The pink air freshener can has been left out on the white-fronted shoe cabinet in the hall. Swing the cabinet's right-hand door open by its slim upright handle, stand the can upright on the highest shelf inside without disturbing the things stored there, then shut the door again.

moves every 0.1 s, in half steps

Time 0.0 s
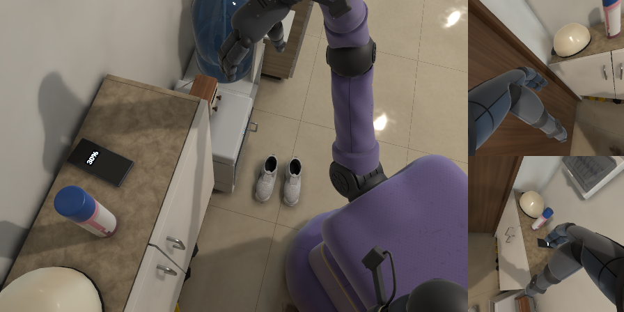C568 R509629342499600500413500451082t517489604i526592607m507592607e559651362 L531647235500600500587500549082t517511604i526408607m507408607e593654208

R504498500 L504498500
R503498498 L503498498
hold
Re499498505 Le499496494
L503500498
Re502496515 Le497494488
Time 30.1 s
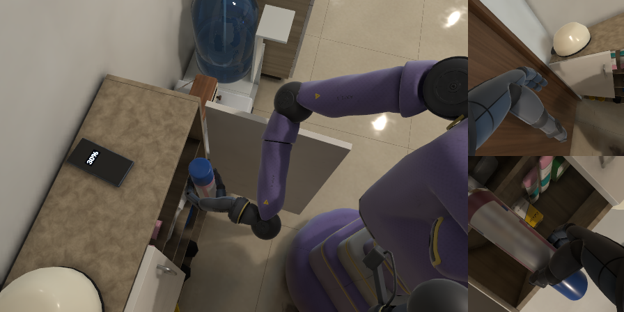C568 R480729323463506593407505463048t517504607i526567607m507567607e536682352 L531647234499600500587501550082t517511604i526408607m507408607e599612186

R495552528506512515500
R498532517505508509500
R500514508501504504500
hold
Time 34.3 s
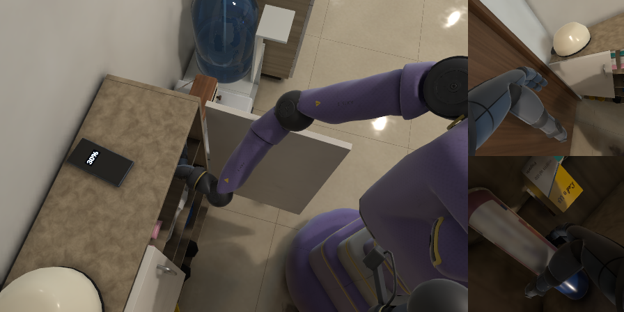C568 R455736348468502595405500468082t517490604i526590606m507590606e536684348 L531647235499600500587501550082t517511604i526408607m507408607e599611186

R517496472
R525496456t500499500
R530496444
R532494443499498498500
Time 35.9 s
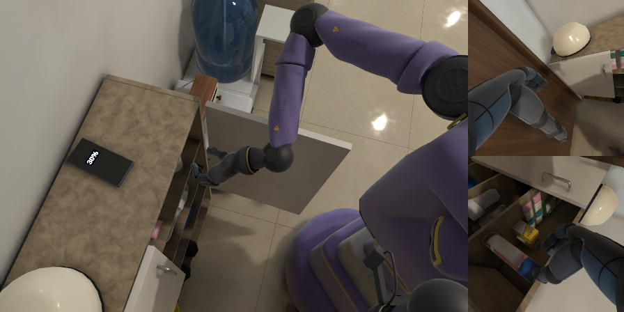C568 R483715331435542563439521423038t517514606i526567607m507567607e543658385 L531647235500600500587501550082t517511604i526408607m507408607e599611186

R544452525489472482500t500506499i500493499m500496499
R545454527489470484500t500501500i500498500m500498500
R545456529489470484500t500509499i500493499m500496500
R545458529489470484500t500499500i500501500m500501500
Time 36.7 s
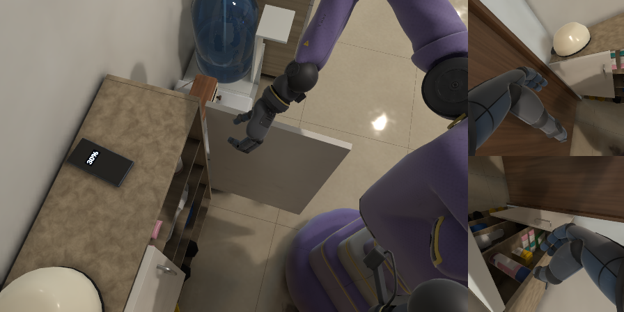C568 R502698342427565521487516402033t517516605i526565606m507565606e573626407 L531647235500600500587501550082t517511604i526408607m507408607e599612186

R549472534491468490500
R551476534490468492500
R551478534490468492500
R555482535492468492500
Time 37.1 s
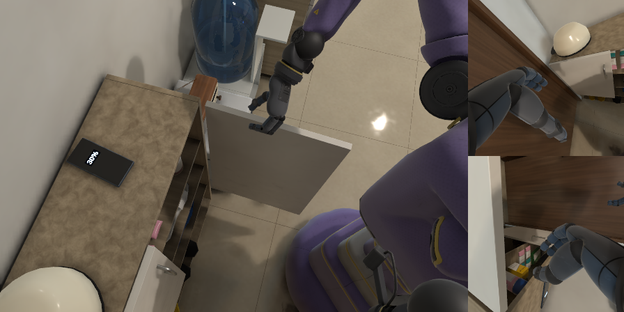C568 R513693349429570498512510401033t517516605i526565606m507565606e583609405 L531647234500600500587501550082t517511604i526408607m507408607e599612186

R558486536492466492500e514446475
R560490537492464494500
R561496535493464496500
R563502534493466496500
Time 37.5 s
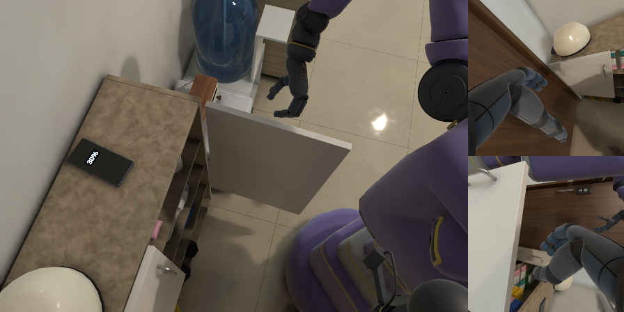C568 R527692358437573474541503409033t517516605i526565606m507565606e587600401 L531647234499600500587501550082t517511604i526408607m507408607e599612186

R565508532493466496500
R564516530495464495500
R564522528495462497500 L504498499
R566528528496464499500
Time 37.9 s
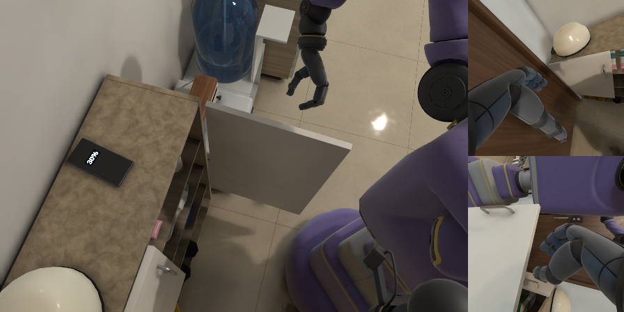C568 R541696364448573455564498423033t517516605i526565606m507565606e587601401 L531647235499600500587501550082t517511604i526408607m507408607e599612186

R567536525496464499500
R567544519496464499500
R566552513496464501500
R563558510499464502500
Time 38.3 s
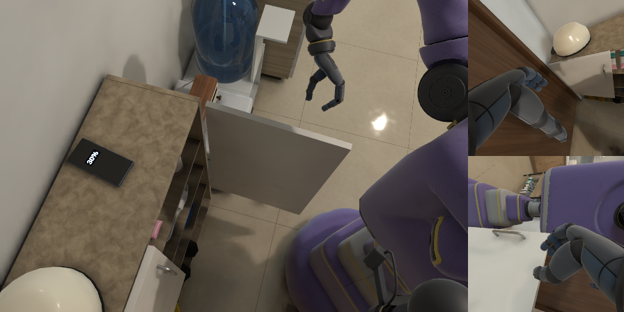C568 R556707368463571440583496444033t517516605i526565606m507565606e582607403 L531647235499600500587501550082t517511604i526408607m507408607e599612186

R561566504499464502500
R559574496499464502500
R555580489501464504500
R545578481503466503500
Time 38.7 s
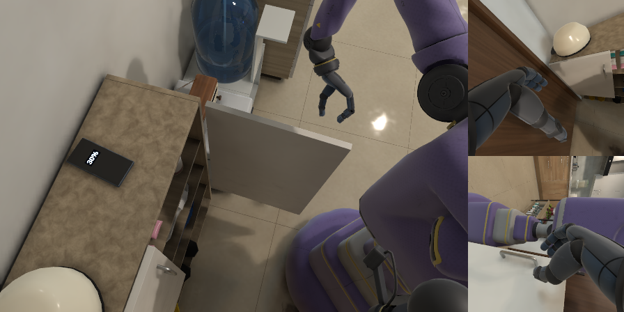C568 R568725367479570432595498469033t517516605i526565606m507565606e573620405 L531647235499600500587501550082t517511604i526408607m507408607e599612186

R534574472503468503500
R521560469501474504500
R510540475502482501500
R503522482502490501500
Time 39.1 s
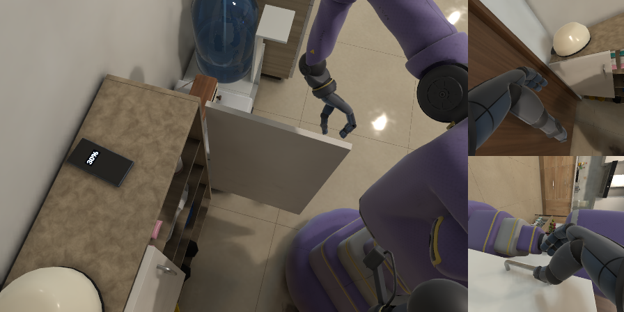C568 R572737361490570430599500486033t517516605i526565606m507565606e565632405 L531647235500600500587501550082t517511604i526408607m507408607e599612186

hold
R503498497
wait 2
R502498499
hold
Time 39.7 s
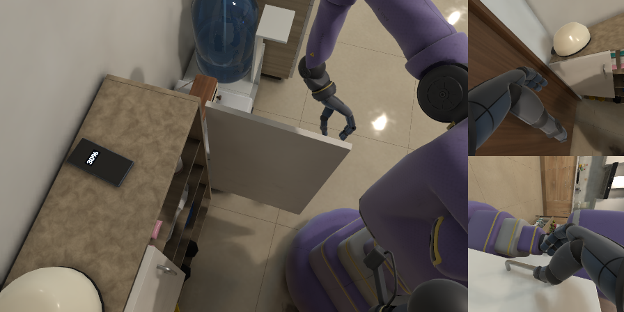C568 R572737360490570430599500486033t517516605i526565606m507565606e565633404 L531647234499600500587501550082t517511604i526408607m507408607e599612186

R502500501
hold
hold
hold
R502510483
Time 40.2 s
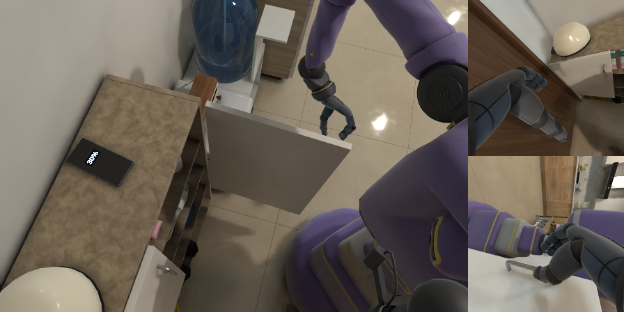C568 R572738360490570430599500486033t517516605i526565606m507565606e565633404 L531647235499600500587501550082t517511604i526408607m507408607e599612186

R499524467500502500500
R497530459
R497530457500502500500t500504500i500496500m500496500
R498526461t500508499i500495499m500497500
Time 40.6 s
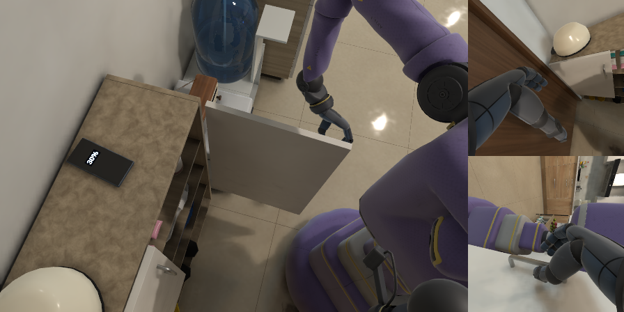C568 R571744352489570430599500485032t517516605i526564606m507564606e561641403 L531647235500600500587501550082t517511604i526408607m507408607e599612186

R498520471500502500500t500503500i500497500m500497500
R500512484t501510498i500493498m500497499
Rt500498500i500500501m500501500
Rt500508499i500493499m500497500
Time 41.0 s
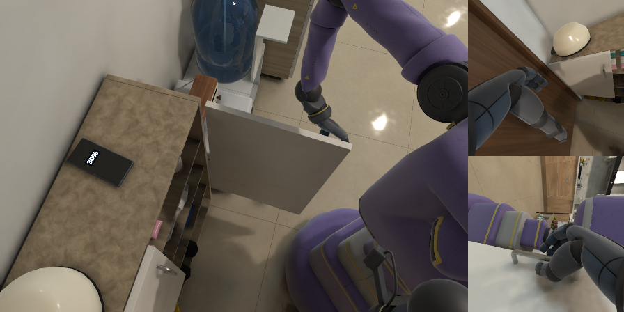C568 R570747348489570430599500484020t517524604i526559605m507559605e560645402 L531647235499600500587501550082t517511604i526408607m507408607e599612186

Rt499500501i500497501m500497501
hold
Rt500500501i500497501m500497501
Rt500502500i500496500m500496500
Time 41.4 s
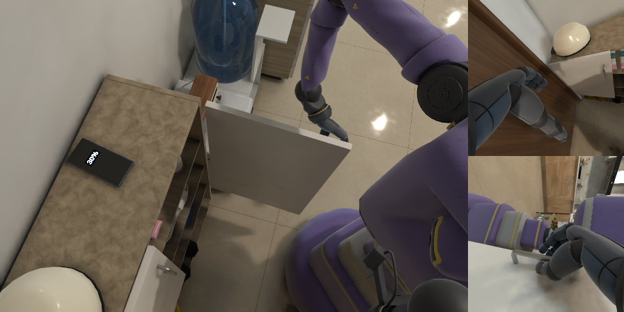C568 R570747348489570430599500484016t517524605i526556606m507556606e560645402 L531647235499600500587501550082t517511604i526408607m507408607e599612186

Rt500503500i500495500m500495500
Rt500503500i500495500m500495500
Rt500503500i500496500m500496500
Rt500503500
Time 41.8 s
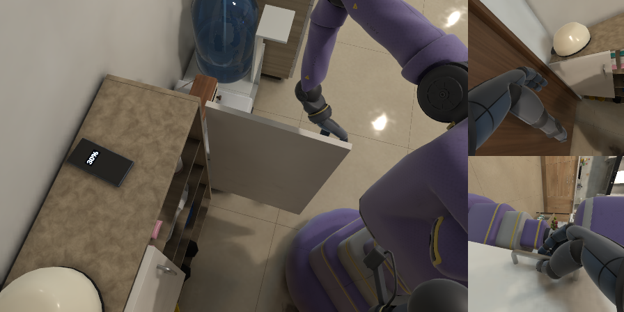C568 R570747348489570430599500484007t517527605i526551607m507551607e560645402 L531647235499600500587501550082t517511604i526408607m507408607e599612186

Rt500503500
Rt500505498i500496498m500498499
Rt501513496i500491496m500495498
Rt502519492i500487493m500493497
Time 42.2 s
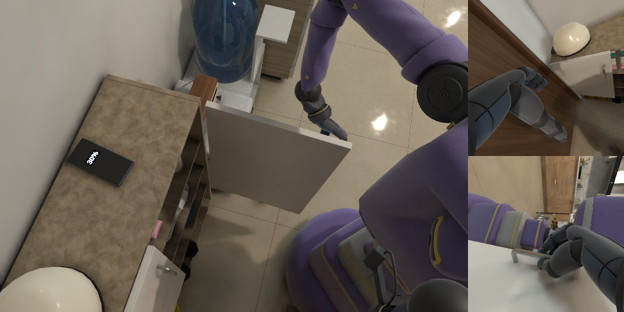C568 R570747348489570430599500484000t517533604i526545605m507545605e560645402 L531647235500600500587501550082t517511604i526408607m507408607e599612186

Rt502516493
Rt501511496i500493497m500498500
R508496498t501506498i500496498m500500501
Rt501507498
Rt501507498i500496499
Rt501505499i500498499m500501501
Rt501503499i500499500m500502501
R505496496t500501500i500501500m500503501
R503496487500504500500t500499501i500501501
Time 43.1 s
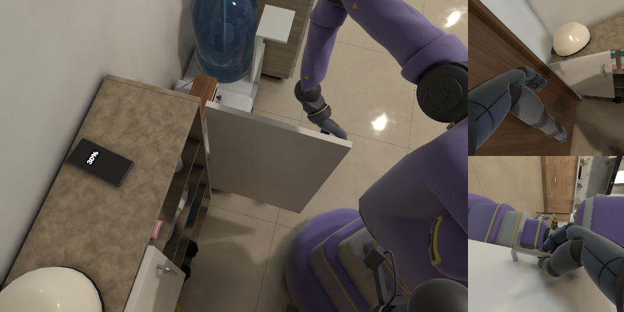C568 R570747348489570430599500484000t517533604i526544605m507544605e560645402 L531647235499600500587501550082t517511604i526408607m507408607e599612186

R499496475500508500500i500502501
R495498460500512500500t500499500m500502501
R490498447500518500500m500502501
R479498433500524500500i500501501
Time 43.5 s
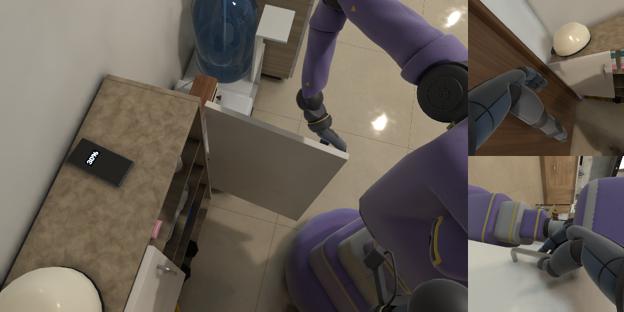C568 R567747339481570432596500473000t517531605i526545605m507545605e559647401 L531647234499600500587501550082t517511604i526408607m507408607e599612186

R472498423500526500500t500499500
R462498415501530502500t500502500
R455496411501534502500i500499500
R449496412500534500500i500501500m500502500
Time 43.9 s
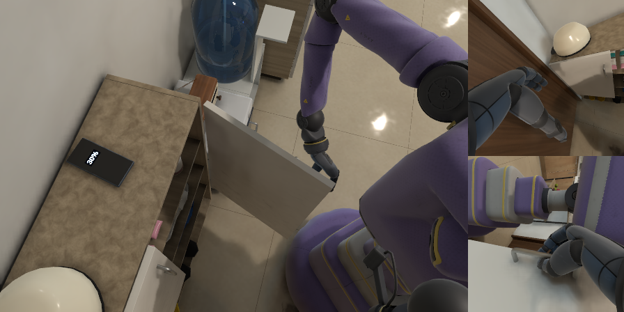C568 R557747320465570438587500451000t517531605i526546606m507546606e556653398 L531647235500600500587501550082t517511604i526408607m507408607e599612186

R444498416500534500500t500501500i500499500m500500501
R436498418500534500500
R431498424502534499500t500499500i500499500
R427498429501534502500
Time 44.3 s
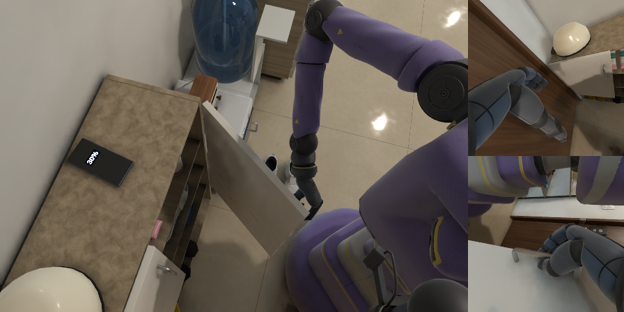C568 R542747303451571449571500430000t516531605i526546606m507546606e552662393 L531647235499600500587501550082t517511604i526408607m507408607e599612186

R422498434501534502500
R420498441500534500500i500503500m500503500
R414496443501534502500i500504500m500504500
R411498450501534502500t500500501i500503500
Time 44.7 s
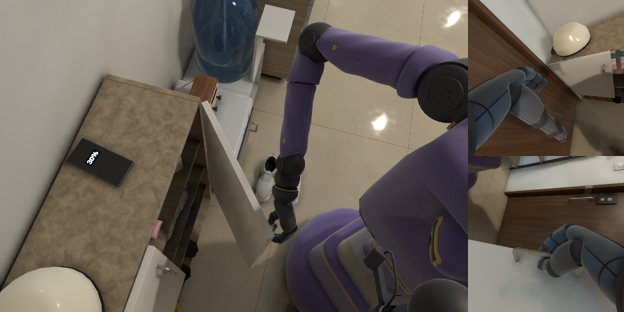C568 R522747290439570464551500414002t516531605i526549606m507549606e550672385 L531647235499600500587501550082t517511604i526408607m507408607e599612186

R407496457500534500500
R405498464500534500500
R402498469501534502500
R402498477501534502500e491534451
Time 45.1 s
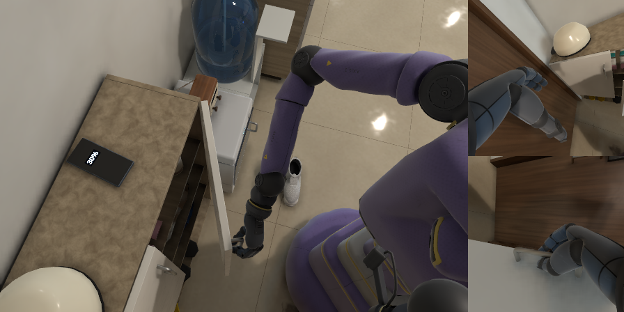C568 R500748283432570481527500404003t516531606i526550606m507550606e546680376 L531647235499600500587501550082t517511604i526408607m507408607e599612186

R402496481501534502500e488530449
R408496488500532500500e486522450
R415496494500528500500
R430496501502524501500
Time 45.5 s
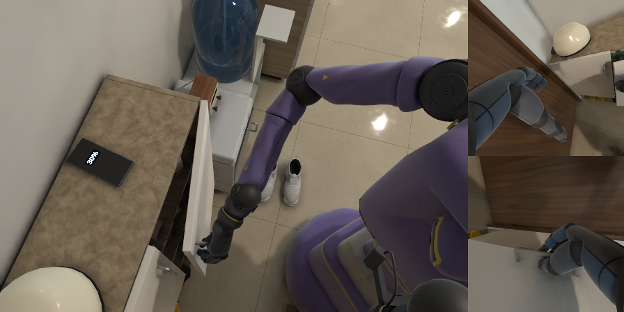C568 R480748282429571497504500400003t516531606i526549606m507549606e543685365 L531647235499600500587501550082t517511604i526408607m507408607e599611186

R442496501501520502500
R454496504501514502500
R466496503500512500500
R474496503500510500500
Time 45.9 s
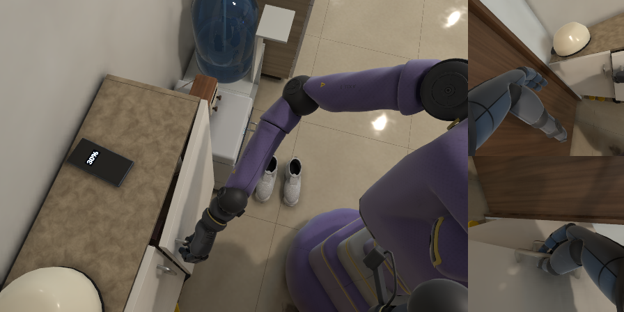C568 R470748283430571505493500400003t516531606i526550606m507550606e541686359 L531647235500600500587501550082t517511604i526408607m507408607e599611186

R480496501500506500500
R490496501501504502500
Rt501502499m500499500
R506496498500500500500
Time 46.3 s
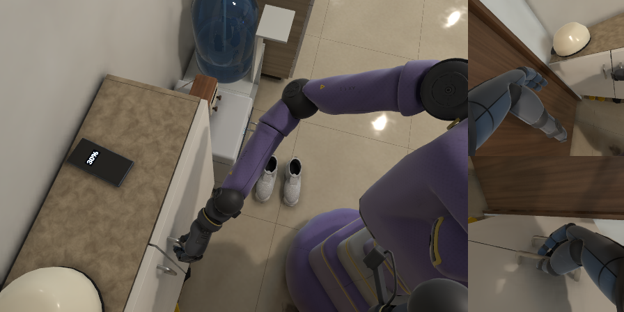C568 R467747284429570507490500400006t516529606i526550607m507550607e541686357 L531647235499600500587501550082t517511604i526408607m507408607e599611186

Rt502503499i500499500
Rt502504499
Ri500499500
Rt502505499
R506496498
hold
Rt502505498i500498499
Rt502506498
hold
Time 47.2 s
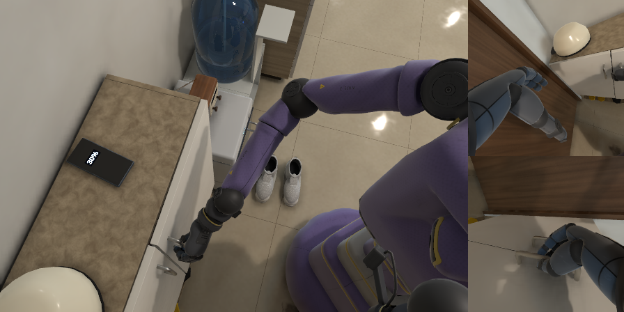C568 R467747284429571507490500400005t516529606i526550607m507550607e541686357 L531647235500600500587501550082t517511604i526408607m507408607e599611186

hold
R500496500
R498496501t502507499
hold
R502496499
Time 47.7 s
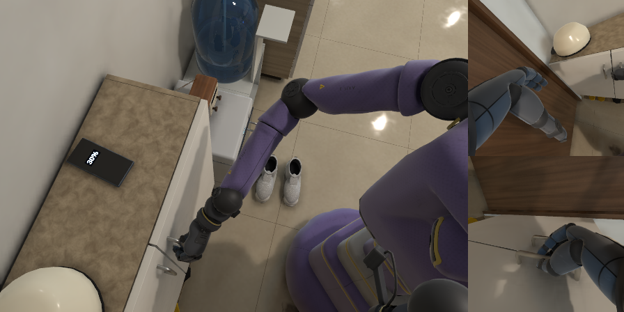C568 R467747284430571507490500400004t517530606i526550607m507550607e540686357 L531647235499600500587501550082t517511604i526408607m507408607e599611186

Rt502507498
hold
Rt502501498i500503499m500505500
Rt502493498i500511499m500511500
Rt502491499i500512499
Rt501490499i500508500
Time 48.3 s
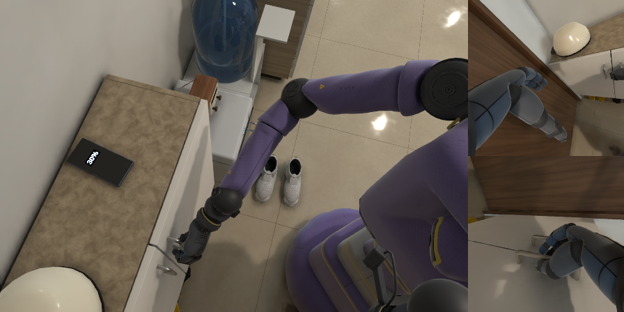C568 R467747284429571507490500400017t518526604i526559606m507559606e540686357 L531647234499600500587501550082t517511604i526408607m507408607e599611186

Rt499493501i500503500
hold
R504494501t498493501i500505500m500505500
R518482497t499488501i500512500m500512500
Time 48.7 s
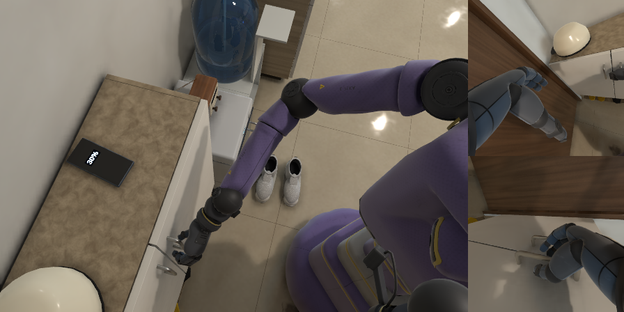C568 R467747284429571507490500400028t518518605i526562607m507562607e540686357 L531647235499600500587501550082t517511604i526408607m507408607e599611186

R534468497t499489500
R551452496
R559440494
R561438494
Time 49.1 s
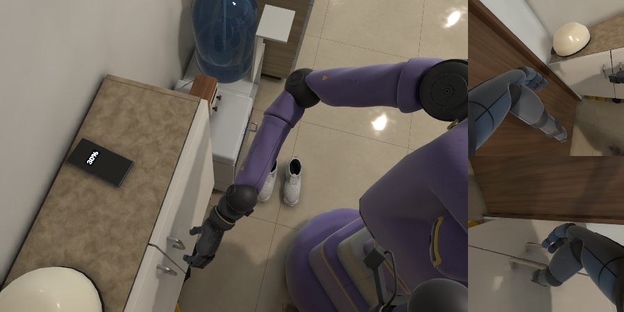C568 R476738283429570507490500400049t516508605i526573607m507573607e543685364 L531647235499600500587501550082t517511604i526408607m507408607e599611186

R555444495
R545456496
R530468496
R516482498
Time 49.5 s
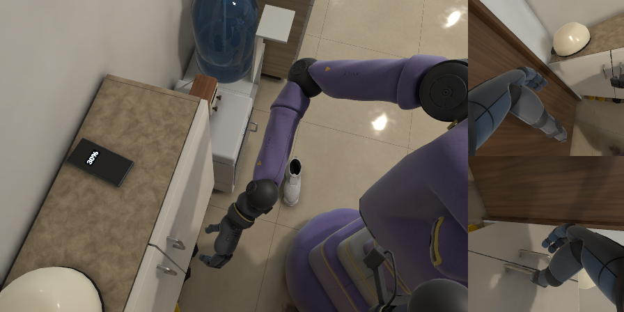C568 R486728282429570507490500400050t517507605i526573607m507573607e544683369 L531647235499600500587501550082t517511604i526408607m507408607e599611186

hold
hold
hold
hold
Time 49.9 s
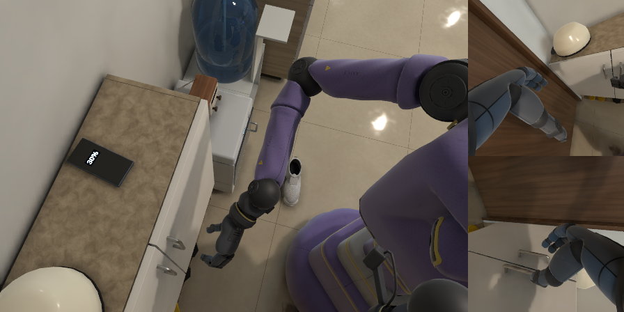C568 R486728282429570507490500400050t516507605i526573607m507573607e544683370 L531647235500600500587501550082t517511604i526408607m507408607e599611186

hold
hold
hold
hold
